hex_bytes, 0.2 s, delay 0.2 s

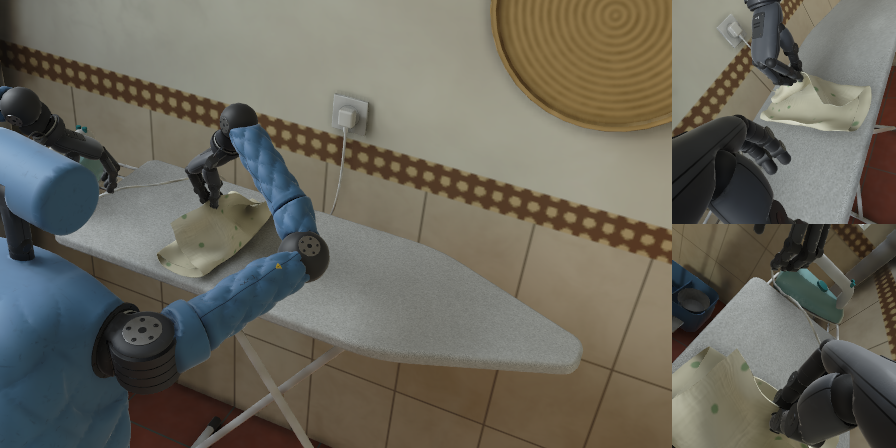R -193 936 1428, 18 98 -2, -82 16 54, 0, tips 16 40 124, 24 51 125, 6 55 126, -13 48 121. L -434 908 1407, 0 100 0, -87 0 -49, 60, tips 17 -9 123, 27 -85 124, 6 -85 124, -16 -85 121. Camera 1930, 4 56 83, 100 -7 0

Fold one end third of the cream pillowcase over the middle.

800800800800800800FFF800800800800800800800800800800800800800800800800800800612800800800800800800800800800800800800
